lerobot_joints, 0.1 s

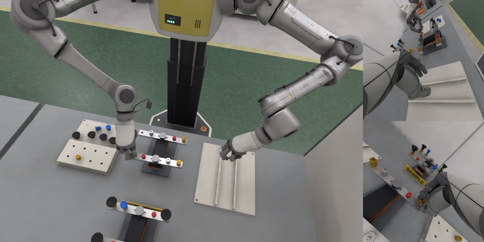R joints 85 44 -122 113 16 -50 119, 608 -88 114, 2 2 -100, 98 21 2, 9, tips 16 35 134, 26 60 136, 7 61 135, -12 47 60. L joints 36 74 -54 117 88 -43 -27, 540 295 134, 0 0 -100, -37 93 0, 40, tips 14 -23 134, 26 -79 135, 7 -79 135, -11 -43 71. Torso joints 882. Base. Camera 968 138 860, -59 -8 -80, -20 98 5
{"right_j1.pos": 84.8, "right_j2.pos": 44.4, "right_j3.pos": -122.1, "right_j4.pos": 113.0, "right_j5.pos": 16.3, "right_j6.pos": -49.8, "right_j7.pos": 119.0, "right_grip.pos": 9, "right_thumb_x.pos": 16.1, "right_thumb_y.pos": 35.5, "right_thumb_z.pos": 134.0, "right_index_x.pos": 25.8, "right_index_y.pos": 60.0, "right_index_z.pos": 136.0, "right_middle_x.pos": 6.9, "right_middle_y.pos": 61.4, "right_middle_z.pos": 135.4, "right_ring_x.pos": -11.6, "right_ring_y.pos": 46.9, "right_ring_z.pos": 60.1, "left_j1.pos": 36.0, "left_j2.pos": 74.0, "left_j3.pos": -54.1, "left_j4.pos": 116.9, "left_j5.pos": 87.5, "left_j6.pos": -43.2, "left_j7.pos": -26.5, "left_grip.pos": 38, "left_thumb_x.pos": 14.0, "left_thumb_y.pos": -23.0, "left_thumb_z.pos": 134.0, "left_index_x.pos": 26.0, "left_index_y.pos": -78.7, "left_index_z.pos": 135.4, "left_middle_x.pos": 7.1, "left_middle_y.pos": -78.8, "left_middle_z.pos": 135.1, "left_ring_x.pos": -11.0, "left_ring_y.pos": -43.2, "left_ring_z.pos": 71.3, "t1.pos": 882.3, "forward.pos": 0.0, "left.pos": 0.0, "turn_left.pos": 0.0}

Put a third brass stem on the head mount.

{"right_j1.pos": 83.4, "right_j2.pos": 44.5, "right_j3.pos": -121.6, "right_j4.pos": 112.3, "right_j5.pos": 14.8, "right_j6.pos": -49.6, "right_j7.pos": 119.4, "right_grip.pos": 0, "right_thumb_x.pos": 14.1, "right_thumb_y.pos": 51.5, "right_thumb_z.pos": 129.0, "right_index_x.pos": 23.5, "right_index_y.pos": 50.1, "right_index_z.pos": 132.3, "right_middle_x.pos": 6.5, "right_middle_y.pos": 55.2, "right_middle_z.pos": 132.3, "right_ring_x.pos": -11.6, "right_ring_y.pos": 47.0, "right_ring_z.pos": 60.2, "left_j1.pos": 36.0, "left_j2.pos": 74.0, "left_j3.pos": -54.1, "left_j4.pos": 116.9, "left_j5.pos": 87.5, "left_j6.pos": -43.2, "left_j7.pos": -26.5, "left_grip.pos": 38, "left_thumb_x.pos": 14.2, "left_thumb_y.pos": -23.0, "left_thumb_z.pos": 134.0, "left_index_x.pos": 26.0, "left_index_y.pos": -78.8, "left_index_z.pos": 135.4, "left_middle_x.pos": 7.1, "left_middle_y.pos": -78.8, "left_middle_z.pos": 135.1, "left_ring_x.pos": -11.0, "left_ring_y.pos": -43.2, "left_ring_z.pos": 71.4, "t1.pos": 882.3, "forward.pos": 0.0, "left.pos": 0.0, "turn_left.pos": 0.0}
